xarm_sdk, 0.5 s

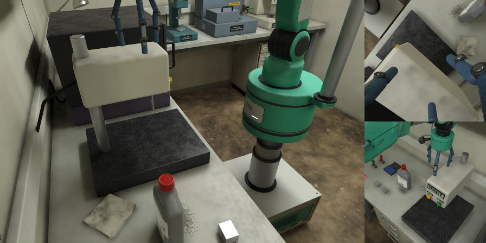R 704 116 1313, 0 0 -100, 8 100 0, 104. Camera 863 821 1529, -31 -77 -56, -92 38 -1
arm.set_servo_cartesian([704.5, 115.9, 1313.3, -179.9, 0.1, 175.2])
arm.set_gripper_position(692)

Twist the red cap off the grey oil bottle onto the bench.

arm.set_servo_cartesian([704.3, 186.0, 1330.4, -180.1, 0.2, 154.7])
arm.set_gripper_position(426)
